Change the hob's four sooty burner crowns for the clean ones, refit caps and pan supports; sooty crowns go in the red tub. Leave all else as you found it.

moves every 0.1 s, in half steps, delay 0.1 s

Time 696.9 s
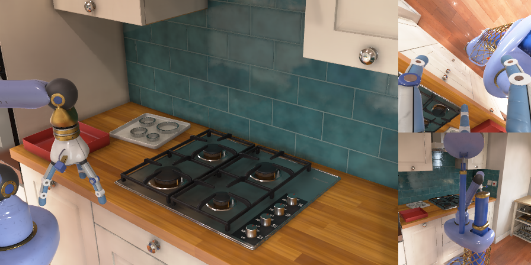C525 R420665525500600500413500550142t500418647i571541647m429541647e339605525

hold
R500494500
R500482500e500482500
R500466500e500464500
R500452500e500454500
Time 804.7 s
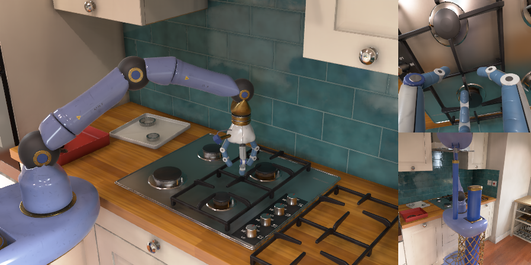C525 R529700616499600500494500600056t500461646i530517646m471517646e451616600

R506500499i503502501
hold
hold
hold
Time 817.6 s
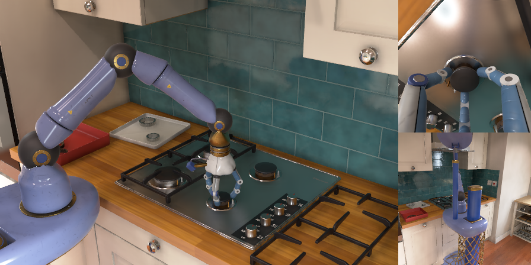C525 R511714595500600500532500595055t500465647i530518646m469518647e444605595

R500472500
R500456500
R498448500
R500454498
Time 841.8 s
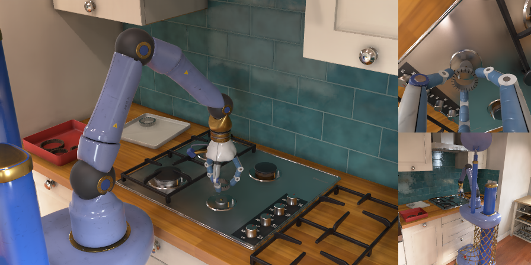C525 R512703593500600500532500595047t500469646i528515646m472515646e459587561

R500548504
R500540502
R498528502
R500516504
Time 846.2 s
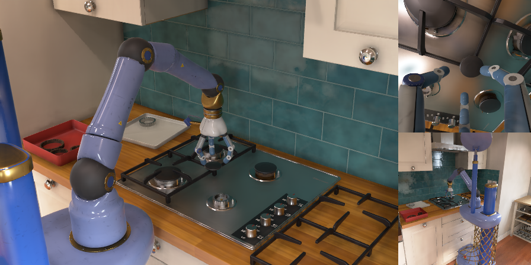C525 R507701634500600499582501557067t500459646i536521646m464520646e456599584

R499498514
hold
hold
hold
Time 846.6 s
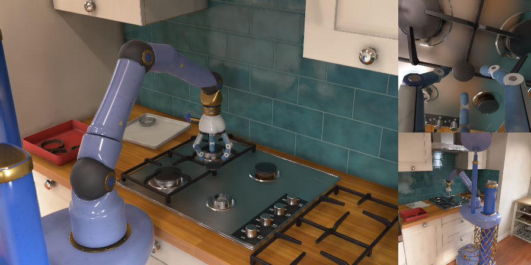C525 R506701638499600500586501551067t500459646i536521646m464520646e456601586

hold
hold
hold
R502500498
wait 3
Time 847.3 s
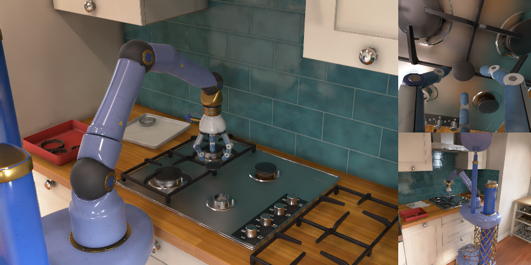C525 R506701638499600500586500551067t500459646i536521646m464520646e456600586

R500516498
R501530494
R501536494
R498532496
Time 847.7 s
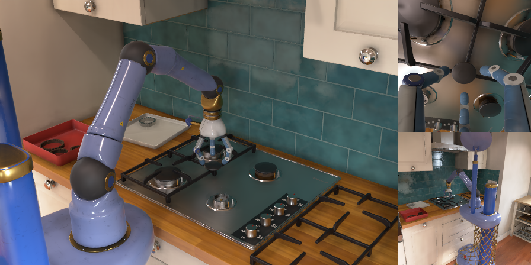C525 R507705638499600500586500551067t500459646i536521646m464520646e457601587

R498526498
R500520498
R500512498
hold
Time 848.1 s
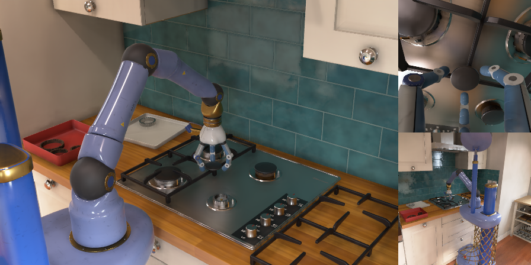C525 R506710637499600500586501551067t500459646i536521646m464520646e458603588

hold
Rt500502500i498499500m502499500
Rt500508500i493496500m507496500
Rt500501500i498499500m502499500
Rt500504499i494496499m507497499
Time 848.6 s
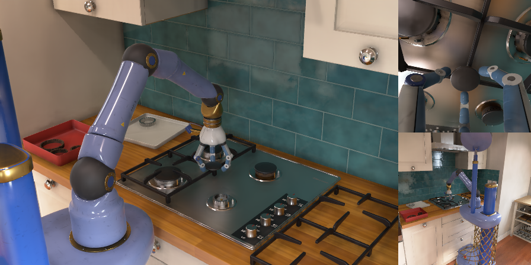C525 R506710637499600500586500551058t500464646i533519646m467518646e458603588

Rt500503500i497498500m503499500
Ri496498501m503498501
Rt500500501i498499500m501499500
Rt500503499i494497498m506496498
Rt500504499i493496498m507496498
Rt500506498i492496498m508496498
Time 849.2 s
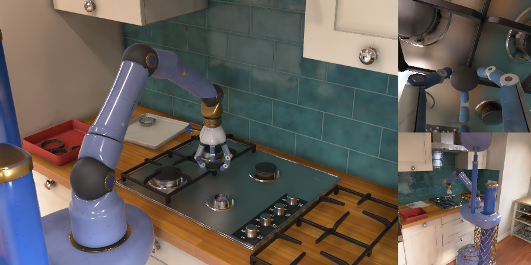C525 R506710637499600500586500551054t500465646i530517646m470517646e458603588

R500496500
R500482500
R502466500t500505499
R502460498i493495498
R500462498
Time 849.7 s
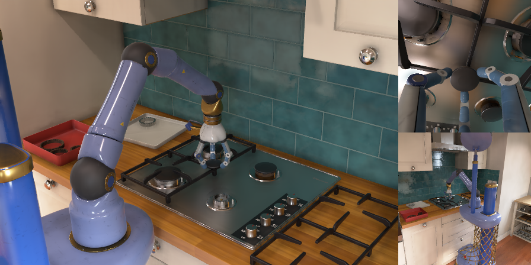C525 R507707637500600500586500551053t500465646i530518646m470517646e457602587

R500476500
R500490500
hold
hold
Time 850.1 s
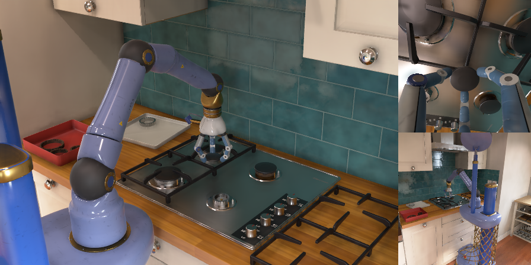C525 R507702637499600500586500551053t500465646i531517646m471517646e456600586

R504500480498490500500
R506500456500480500500
R508498436500470500500
R507498422500464500500
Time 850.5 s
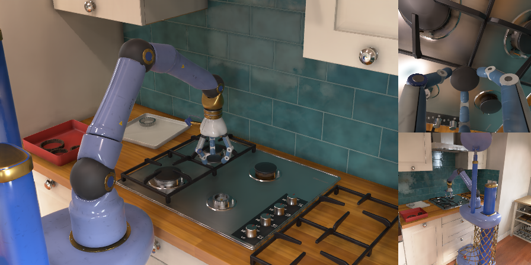C525 R507702633500600500582500557053t500465646i531517646m471517646e457598583

R508498416500462500500
R508498414500462500500
R508498416498460500500
R507498418498460500500
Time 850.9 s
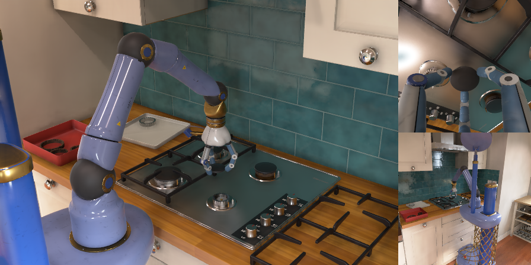C525 R509702616500600501563499577053t500465646i531517646m471517646e458592573

R507500422498464500500
R507500426498468500500
R505498444498474502500
R503498464498482502500
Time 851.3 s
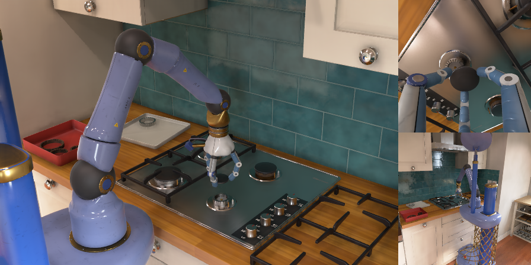C525 R511702599500600500540500592053t500465646i531517646m471517646e458587563

R501500484498492500500
hold
Ri492497498
hold
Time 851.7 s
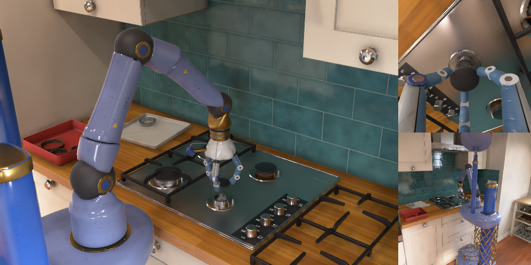C525 R511702594500600500532500595053t500465646i531517646m471517646e458586561

hold
R502522500
R502544500
R502550502
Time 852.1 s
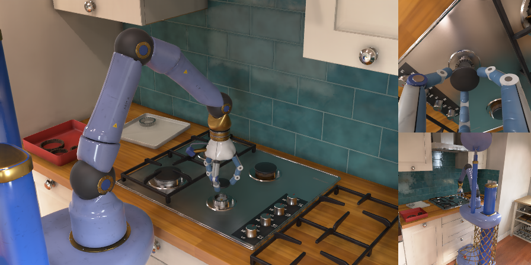C525 R511703594500600499533500595053t500465646i530517646m471517646e459587562

R498542502
R498534500
R498526500
R500512500
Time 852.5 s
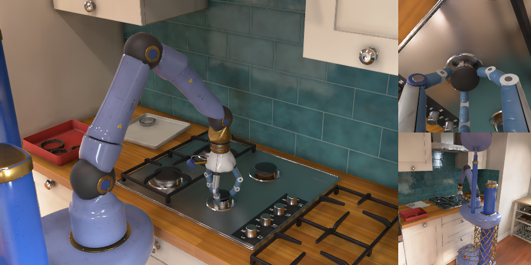C525 R511713595500600499533501595053t500465646i530517646m471517646e464591566

R500504500t500504499i494497499m506498499
Rt500501500i498499500m502499500
Rt500499500i501500500m499500500
Rt500499500i501501500m499501500
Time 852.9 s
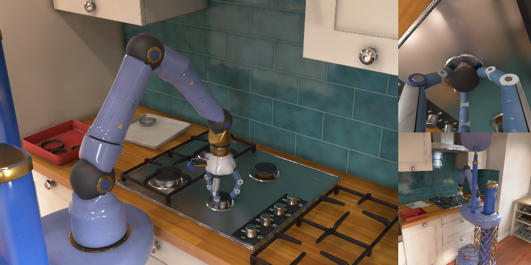C525 R511715595500600499533501595054t500465646i530518646m470517646e464591566

Rt500498500i502501500m498501500
Rt500498500i502501500m498501500
Rt500496500i504502500m496503500
hold
Rm497502500
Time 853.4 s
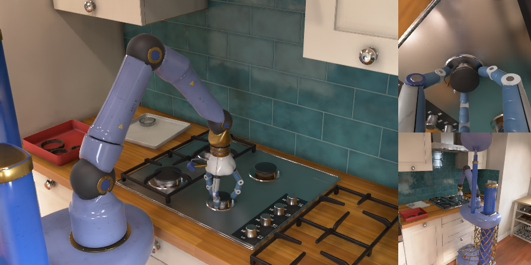C525 R511715595500600499533501595061t500461646i533519646m467519647e465592566

Rt500499500i501501500
R500496500t500499500
R500482500
R502466500
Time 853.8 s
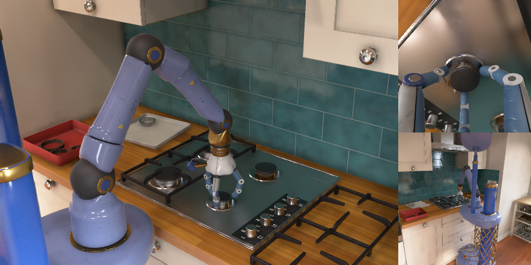C525 R511714595500600499533501595066t500459646i535521646m464520647e464591566

R502454500
R500450500
R498458500
R500470500
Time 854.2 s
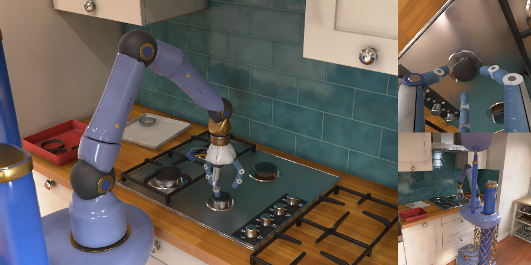C525 R512705595500600500533500595066t500459646i535521646m464520647e460588563

R502486500
hold
hold
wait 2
R520498522500492500500t500494500i505503500m495503500
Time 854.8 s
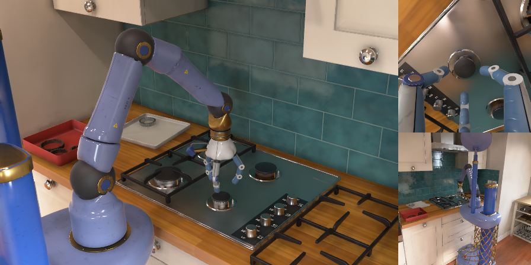C525 R512702595500600499533501595066t500459646i535521646m464520647e459587561

R542496546500486500500t500491500i508505500m492505500
R562500568500480500500
R571502579502474500500e548548551
R573500581502472500500i502501500
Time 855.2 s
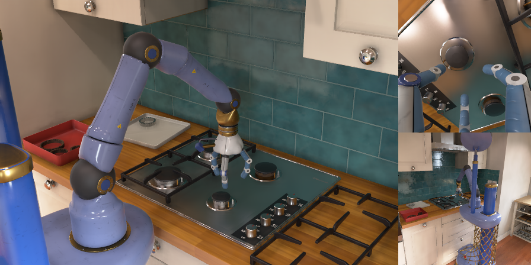C525 R519702603500600499524501597081t500451646i542524646m458524647e464591566

R573498583500472498500
R575498583502474498500
R577498583502474498500
R575500579502474498500
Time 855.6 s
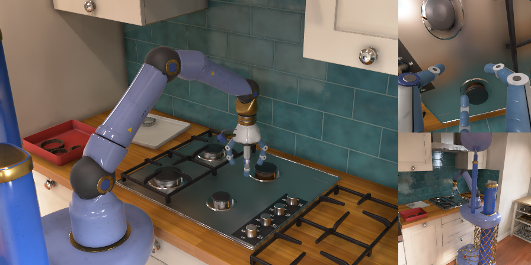C525 R534701621499600499504501600084t500450646i543525646m457525646e475605577

R568500574502476498500
R551500557502482498500
R535500535502488498500
R516500518
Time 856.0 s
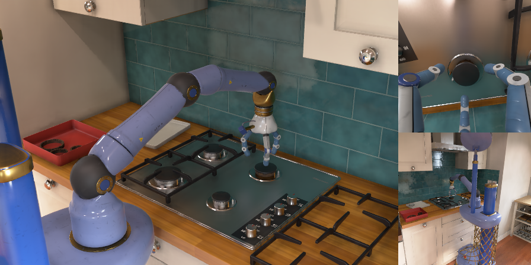C525 R548701636499600499487501599085t500450646i543525646m457525646e486625585

R505500507
hold
hold
hold
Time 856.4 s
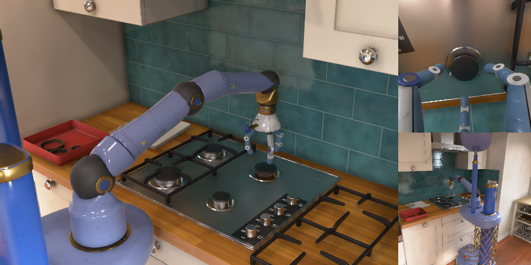C525 R550701638500600500485500599085t500450646i543525646m457525646e488631586

R500520500
R500540502
R500550502
R502548502
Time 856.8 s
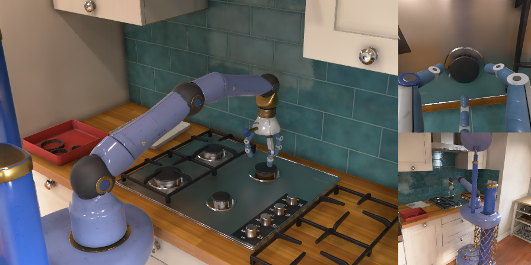C525 R550705639500600500485500599085t500450646i543525646m457525646e489632586

R500538500
R500526500
R498514500
hold
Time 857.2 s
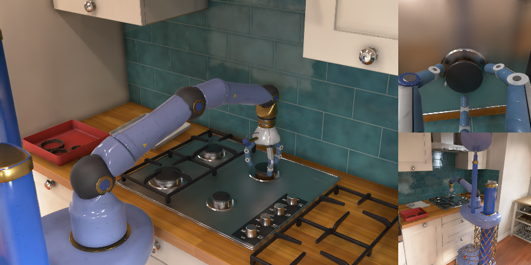C525 R550714639500600500485500599085t500450646i543525646m457525646e489635587

hold
Rt500503500i498498500m502498500
Rt500505500i496497500m504497500
Rt500505500
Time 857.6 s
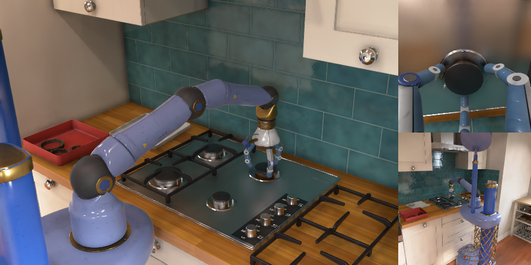C525 R550714639500600500485500599082t500451646i543525646m457524646e489635587

Rt500505500i496498500m504498500
Rt500505500i496498500m504498500
Rt500499500i496498500m504498500
Rt500502500
Rt500506499i493496499m507496499
hold
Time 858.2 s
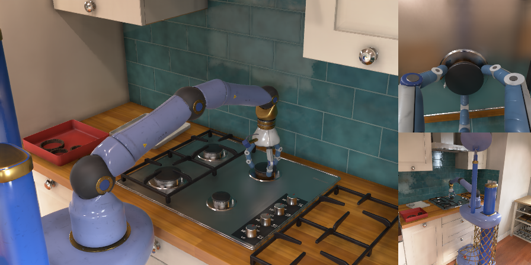C525 R550714639500600500485500599072t500456646i538522647m462522647e489635587

Rt500507499i493496499m508495499
R500496500t500506499
R500486500
R500472500
R500456500
R500446500
